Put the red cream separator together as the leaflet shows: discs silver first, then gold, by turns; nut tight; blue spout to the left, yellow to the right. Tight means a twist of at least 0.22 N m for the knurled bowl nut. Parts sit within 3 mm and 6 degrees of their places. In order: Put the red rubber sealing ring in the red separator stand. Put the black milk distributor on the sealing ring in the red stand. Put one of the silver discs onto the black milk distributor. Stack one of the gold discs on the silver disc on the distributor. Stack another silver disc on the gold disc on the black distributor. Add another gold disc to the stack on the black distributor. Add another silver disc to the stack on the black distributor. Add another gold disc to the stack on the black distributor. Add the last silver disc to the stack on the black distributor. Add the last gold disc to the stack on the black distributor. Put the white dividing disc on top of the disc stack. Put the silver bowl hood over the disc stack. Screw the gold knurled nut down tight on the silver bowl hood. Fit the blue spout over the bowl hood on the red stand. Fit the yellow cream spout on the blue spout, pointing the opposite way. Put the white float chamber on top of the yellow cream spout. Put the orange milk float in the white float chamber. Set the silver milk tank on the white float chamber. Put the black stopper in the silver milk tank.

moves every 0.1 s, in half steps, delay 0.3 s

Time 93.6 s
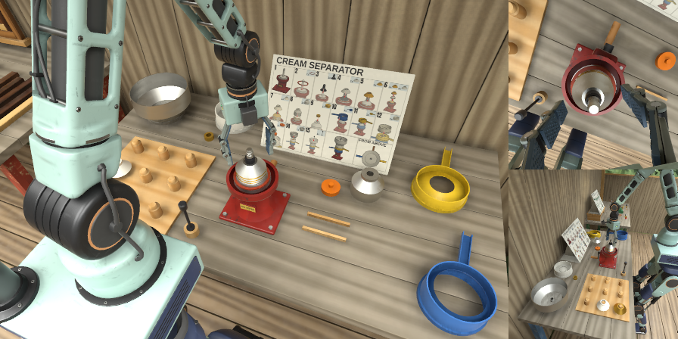C547 R486648405500600500596499529092e458509357

R399508510498500501505
R397526511
R404534512
R401540511501500502497
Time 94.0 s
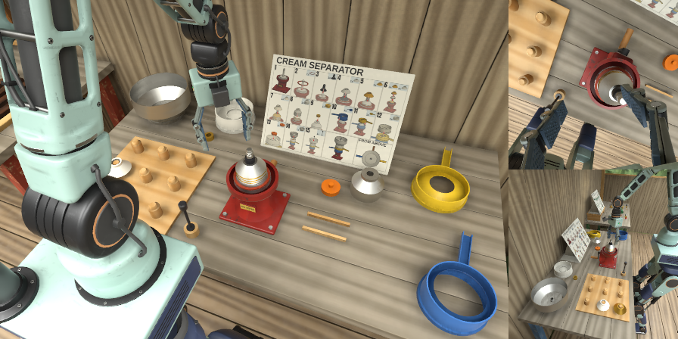C547 R470637407501600500596499529092e449504349

R401540511
R405540510
R408540506
R404540508
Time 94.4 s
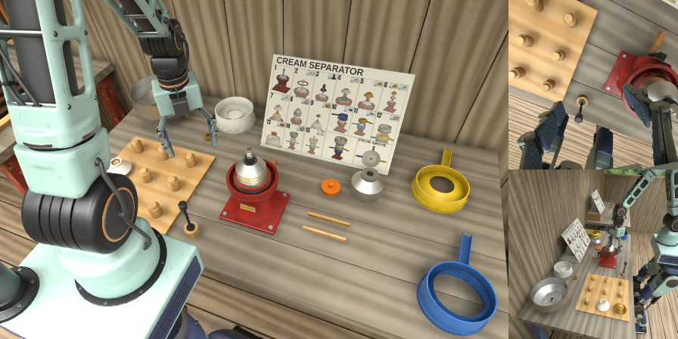C547 R448645409501600500596499529095e443505354

R401538511
R403538511
R407538509
R404540508
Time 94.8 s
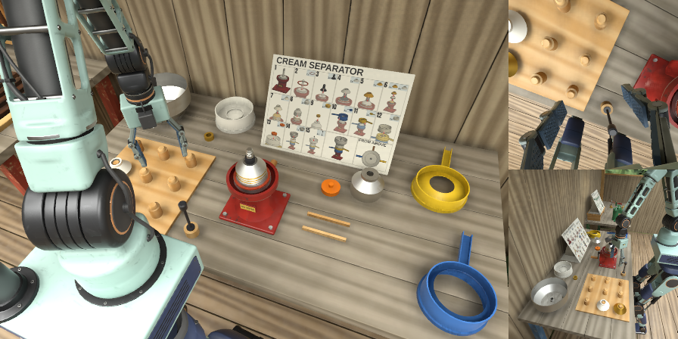C547 R427654411501600500596499529094e435509363

R403540511
R405540514
R403544517
R408544513
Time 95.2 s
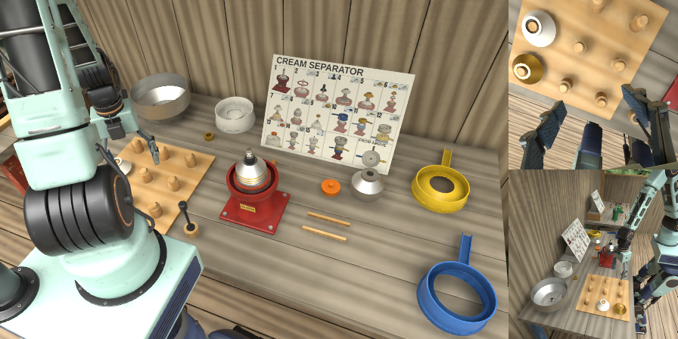C547 R405663413501600500596499529094e423516372

R409542510e436544517
R410540512e436546512
R413538513e442546512
R433530511e458536508
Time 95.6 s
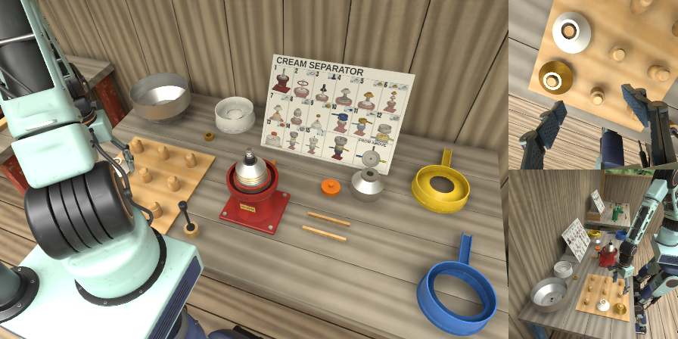C547 R384672416501600500596499529094e409525378

R455520507
R479508502
R494502500
hold
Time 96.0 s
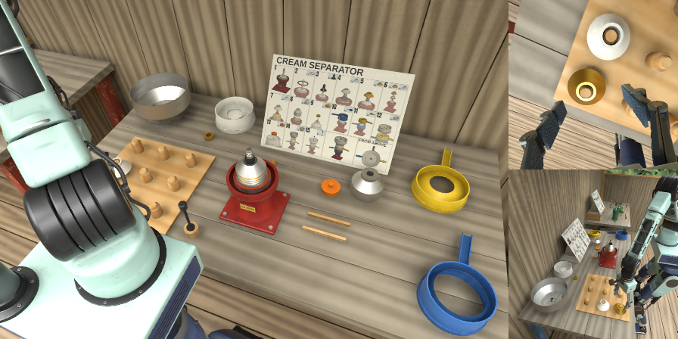C547 R368680419501600500596499529094e396535380

hold
R499518498
R497538499
R497550499
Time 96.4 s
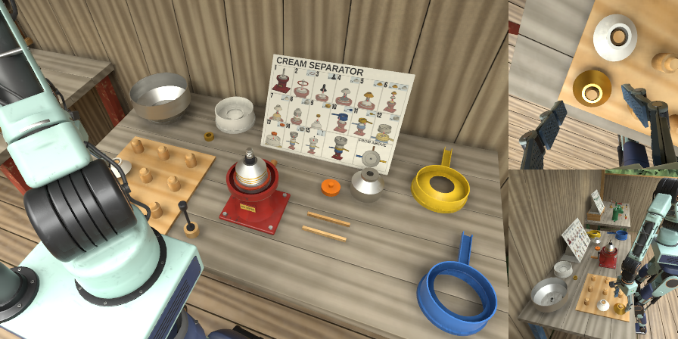C547 R366681419500600500596500529094e394537381

R498552501
R500542500501500502500
R498530501
R500516500
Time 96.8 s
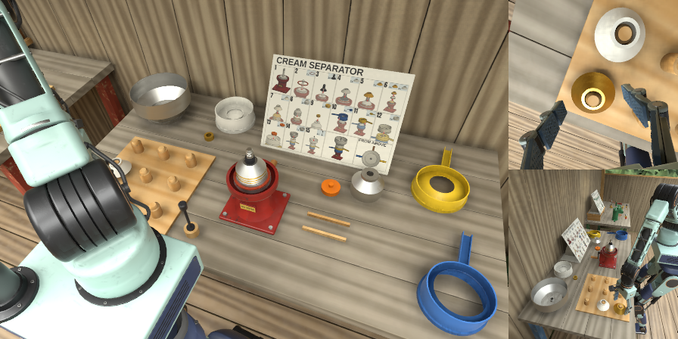C547 R366689418500600500596500529094e392542383

R500508500
R500504500
hold
hold
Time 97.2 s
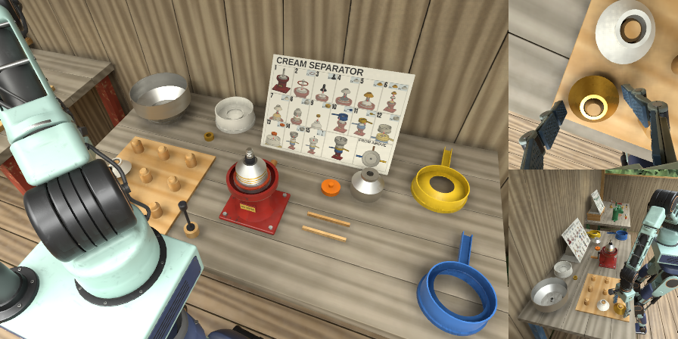C547 R365695419500600500596500529094e391547386

R500500500500500500478
hold
hold
hold
hold
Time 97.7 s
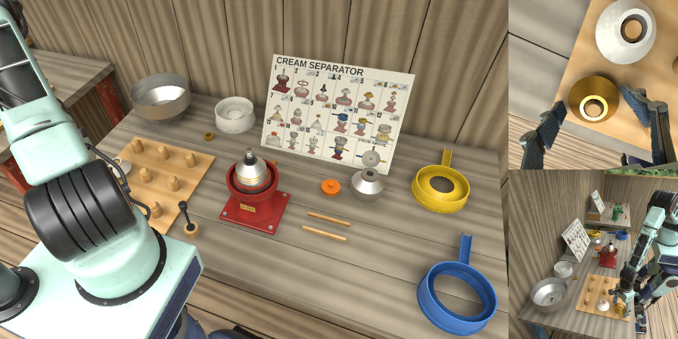C547 R365695419500600500596500529094e390547386

hold
R500500500500500500492
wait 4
R500478500
R503454501
R504434499
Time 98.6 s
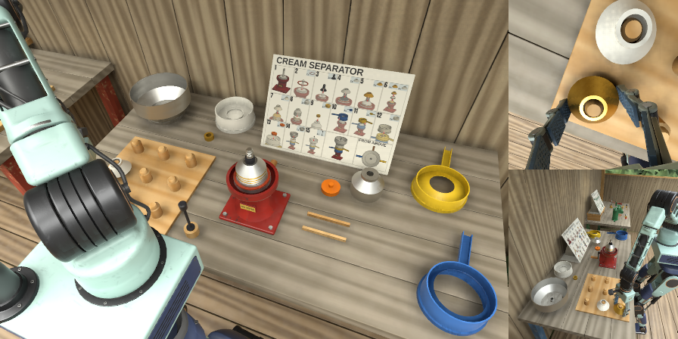C547 R365695419500600500596500529078e390547386

R508430499
R523448497
R541472495
R567476491
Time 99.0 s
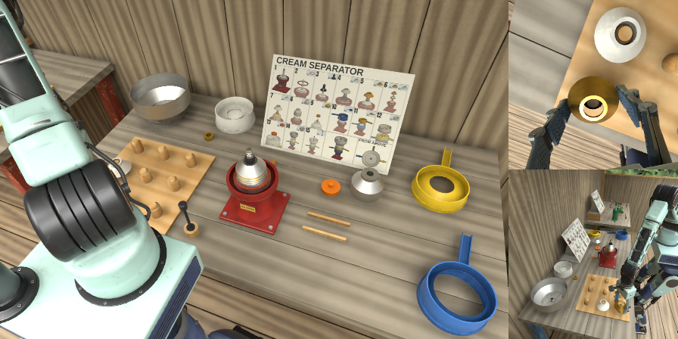C547 R366687419499600501596501529078e393540383

R592468487
R600460486
R599458484
R597456485
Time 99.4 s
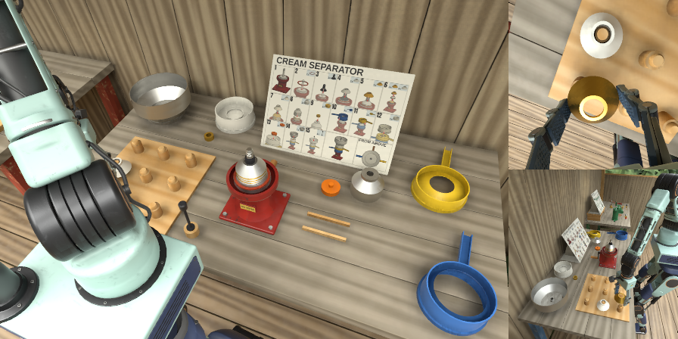C547 R375678417499600501596500529078e400532380

R598456487
R599456489
R598458491
R600460491
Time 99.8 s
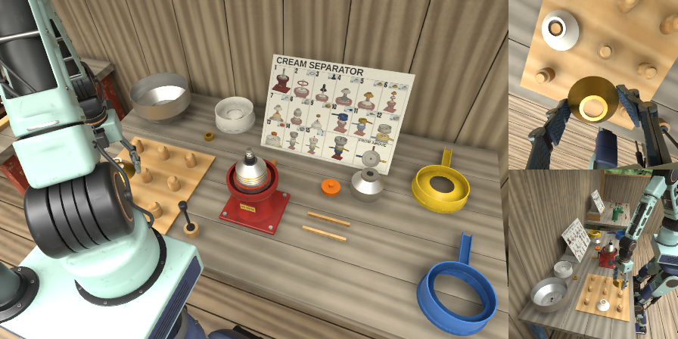C547 R397668414499600501596501529078e416521376

R601462490
R599458489
R597454485
R596458488
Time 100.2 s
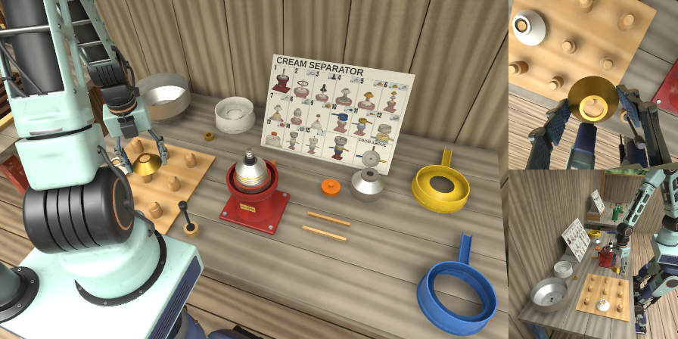C547 R416660412499600501596501529078e430513369

R600462491
R603462489
R603458487499498498500
R605460488
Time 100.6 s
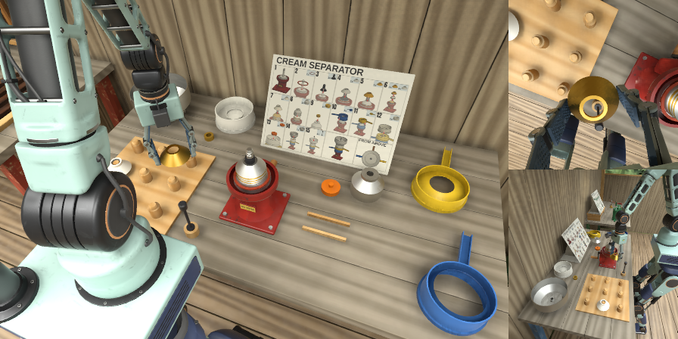C547 R440649409499600501596501529078e441507358

R603466489
R603478489
R596496488
R574520490
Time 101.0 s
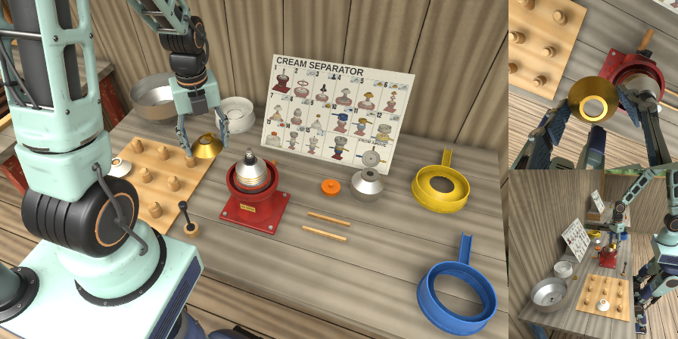C547 R463641406499600501595501530078e448504350

R549538493
R523546499
R507540502
R500524500
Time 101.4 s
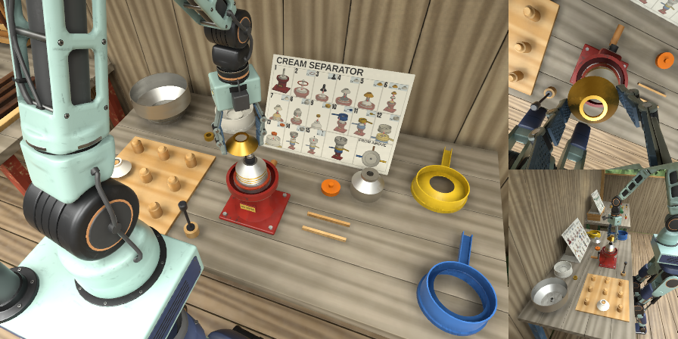C547 R484639404499600500595501530078e455506351

R498508501
hold
hold
R498512501498502501500
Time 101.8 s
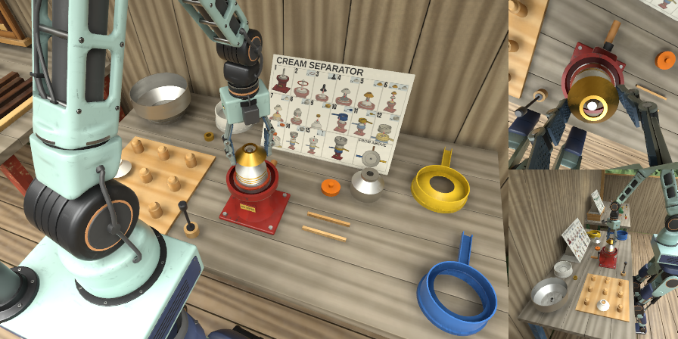C547 R487648404500600500595500530078e459509356

R498524501
R499528503
R498526501
R498522501
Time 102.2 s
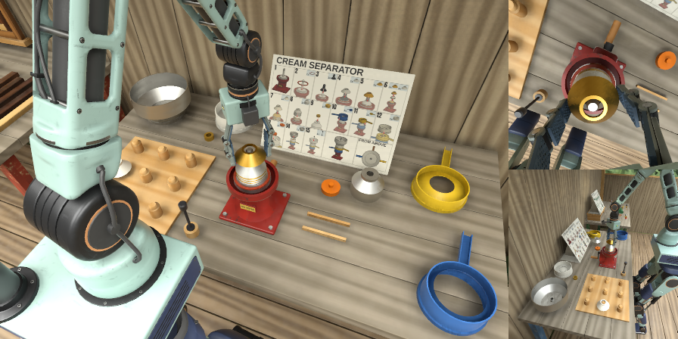C547 R486649404499600500596501530078e459510357

R498518501
R501516502
R503512501
R502508499
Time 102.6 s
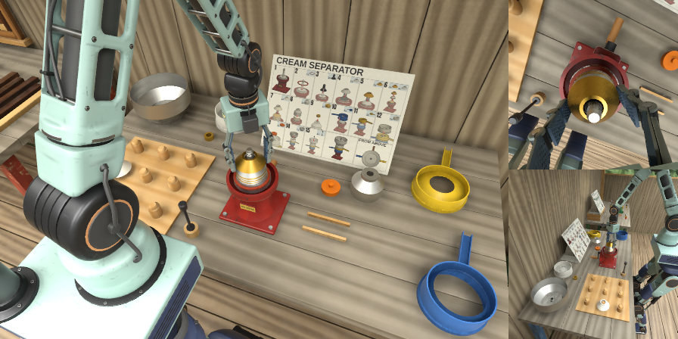C547 R486655404499600499596501529078e461512361

hold
hold
R500500500
hold
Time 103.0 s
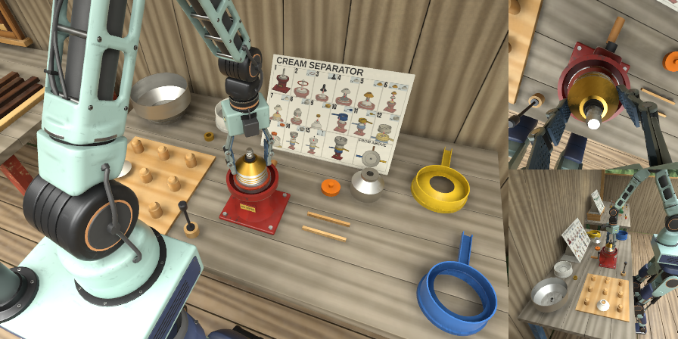C547 R486657405499600500596501529078e463513363

hold
hold
R500500500500500500514
R500502500500500500513
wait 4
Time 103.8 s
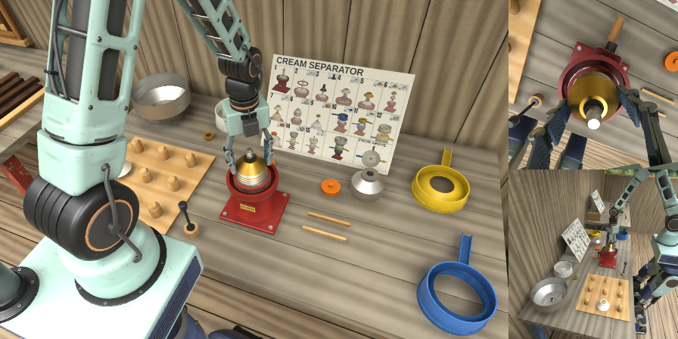C547 R486657405499600500596501529078e462513363

hold
hold
R500492500
R499474498
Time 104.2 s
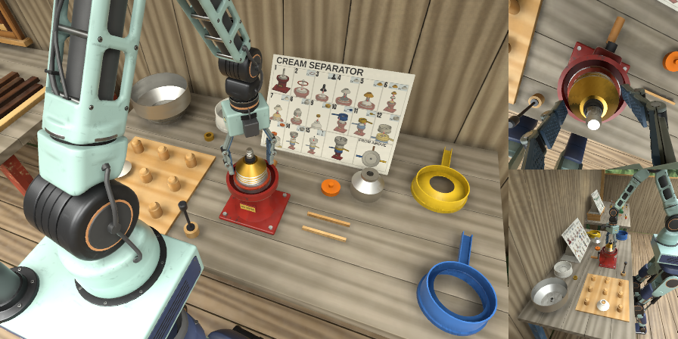C547 R486657405499600499596501529092e462514363

R497452497
R491428499
R474424506
R445448518
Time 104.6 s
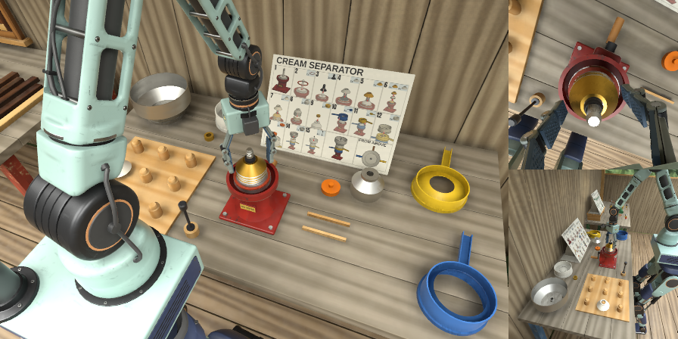C547 R486654404499600499596501529092e461512361

R420480527
R406504533
R402520535500500500505
R402532535
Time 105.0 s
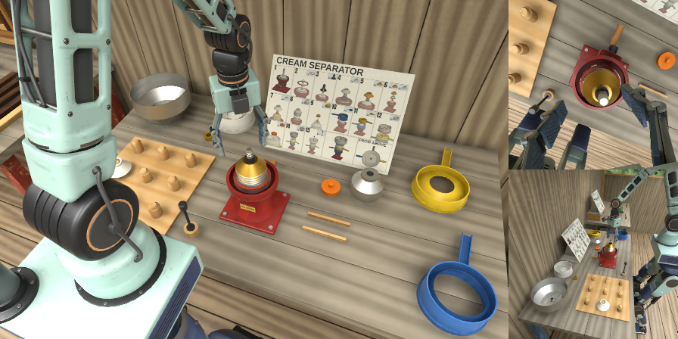C547 R480640406500600500596500529092e454506352

R404536534
R406538535501500502497
R404540536
R404540534
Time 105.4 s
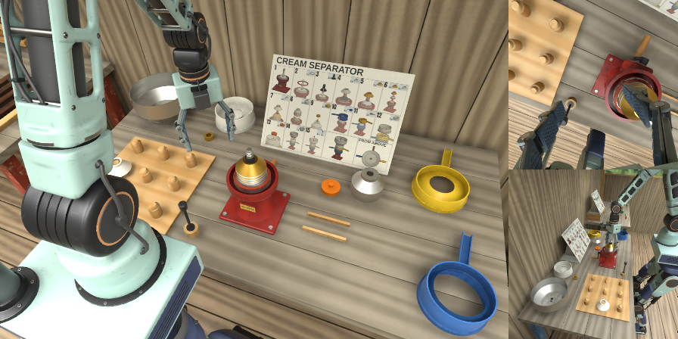C547 R459644413500600500596500529097e447507357

R404538534
R406538533
R406540533
R406542535
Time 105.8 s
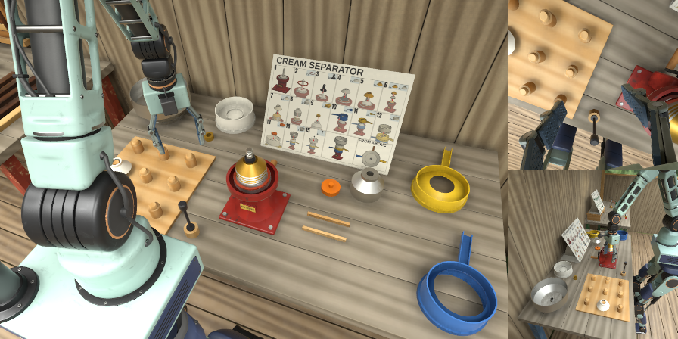C547 R438653421500600499596500529094e440512368

R406544535
R406542533
R405538531
R401536533
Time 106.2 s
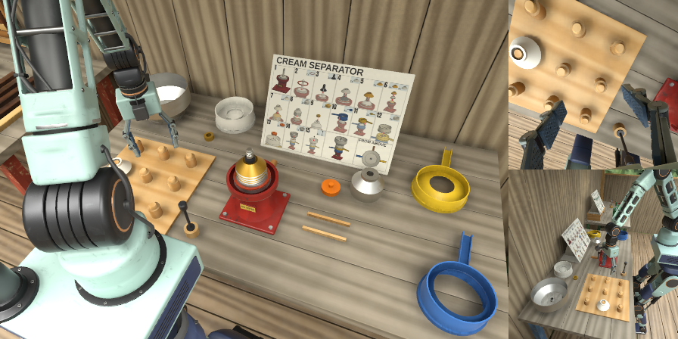C547 R419660427500600499596500529094e429520379

R403536537
R405538538
R416536531
R439528524
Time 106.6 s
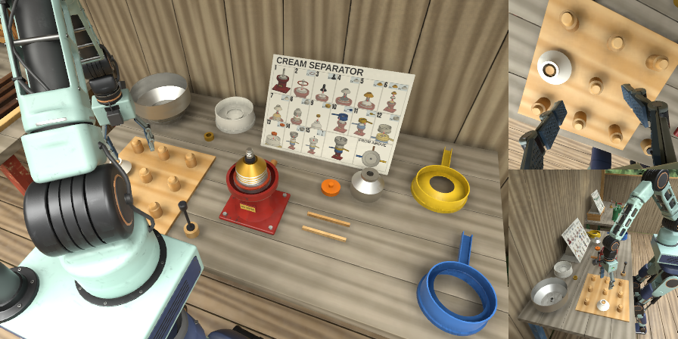C547 R398669435500600499596500529094e416531387

R464518517
R486508508
hold
hold
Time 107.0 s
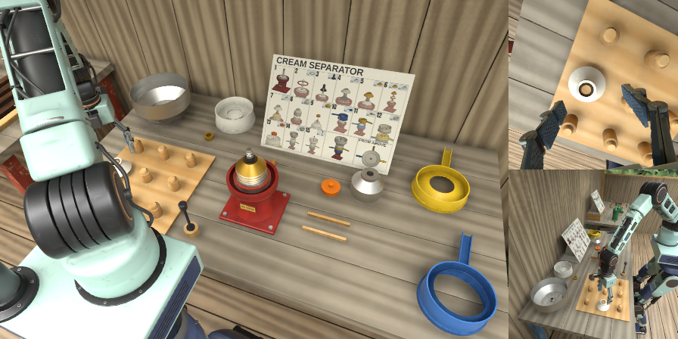C547 R377678443500600499596500529094e406543391

R500500500
hold
R499516498
R499538496
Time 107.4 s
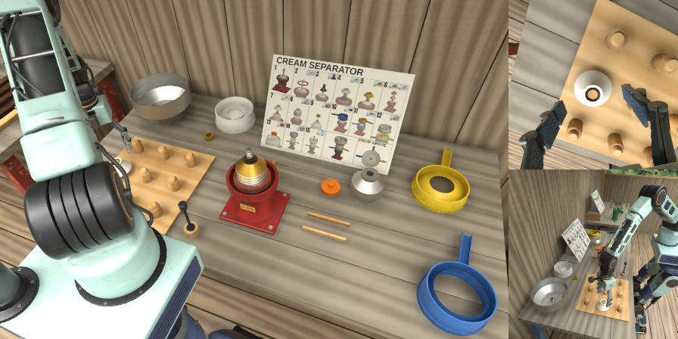C547 R376679444500600500596500529094e405544392

R499554498
R501560497502500499500
R502550499
R501536497
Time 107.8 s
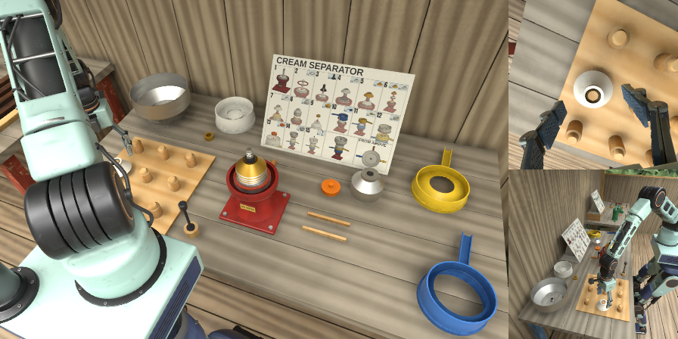C547 R375683443499600500596501529094e404547393

R502520499500500500500
R499510498
hold
hold
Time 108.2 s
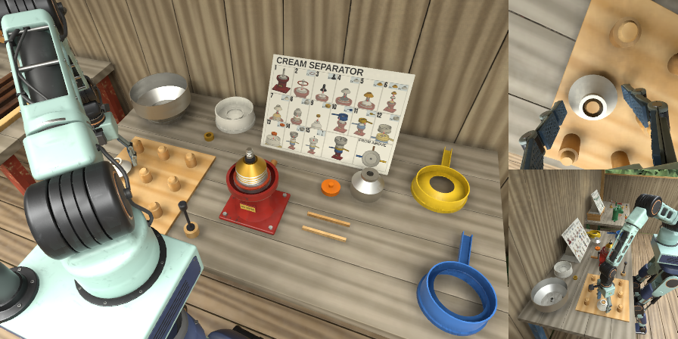C547 R375694443500600500596500529094e402554396

R500500500500500500478
hold
hold
hold
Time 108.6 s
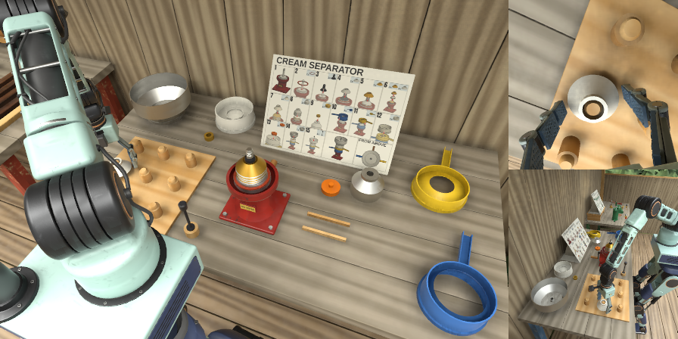C547 R375695443500600500596500529094e401555396

hold
hold
R500500500500500500492
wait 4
R500478500
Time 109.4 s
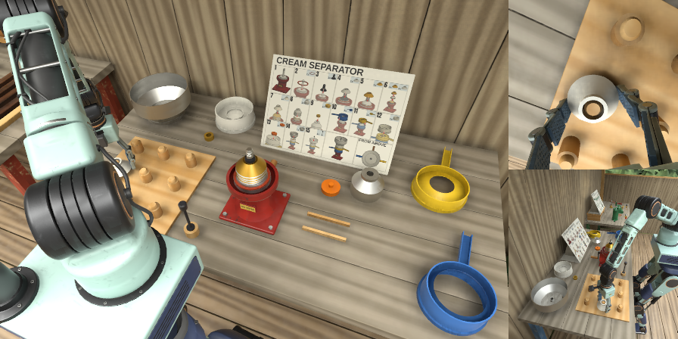C547 R375695443500600500596500529078e401555396

R500456500
R503436501
R508432499
R521448494
R535474486
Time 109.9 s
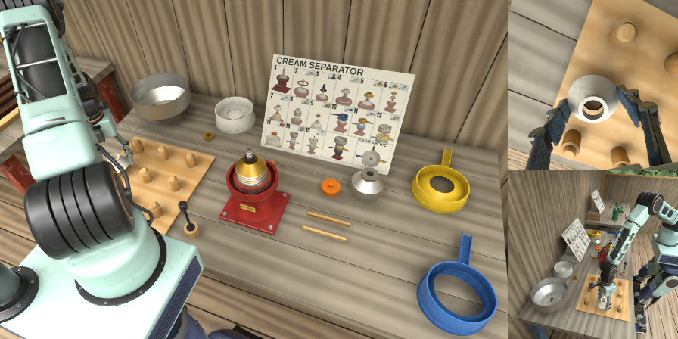C547 R375689443500600500596500529078e402551395

R558476477
R577464467
R590458462
R595460462
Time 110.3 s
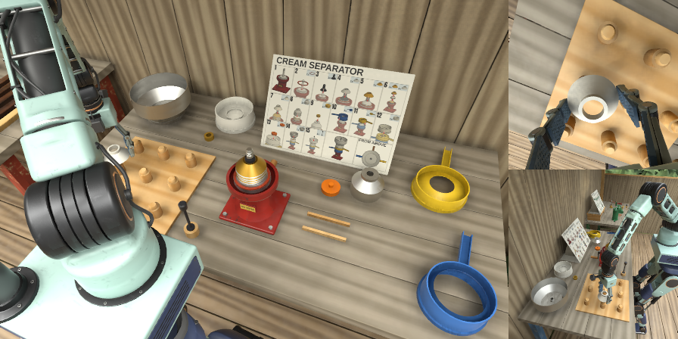C547 R381679441500600500596500529078e406542391

R597458468
R595456473
R594454471
R593456468
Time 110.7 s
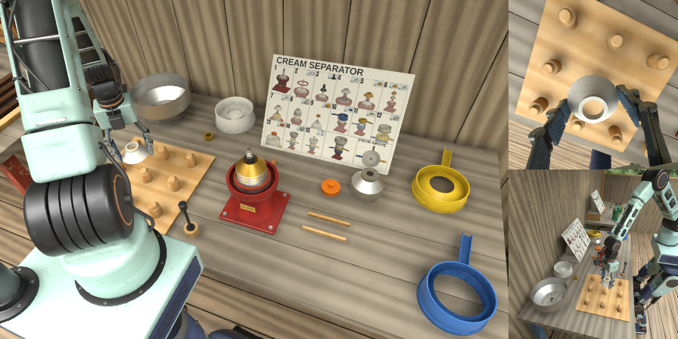C547 R401670433499600501596500529078e418529386

R594460465
R592464466
R593462468
R595460469
